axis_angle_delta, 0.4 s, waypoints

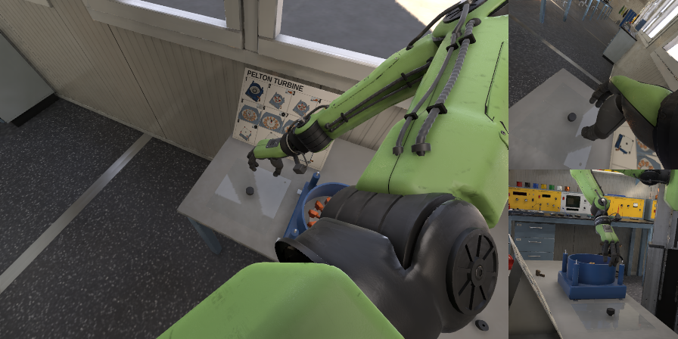R 376 -291 202, 0 0 -100, 87 49 0, 52, tips 15 13 124, 24 80 125, 6 80 125, -10 40 66. Base. Head -37 57. Camera 107 -43 771, 43 -33 -84, -61 -80 0

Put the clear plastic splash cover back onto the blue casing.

position: 0.0 0.1 0.0; rotation: -0.15 -0.10 -0.98 0.5; gripper: 5.2; thumb: 0.0 0.0 0.0; index: 0.0 0.0 0.0; middle: 0.0 0.0 0.0; ring: 0.0 0.0 0.0
base: 2.5 0.1 4.1
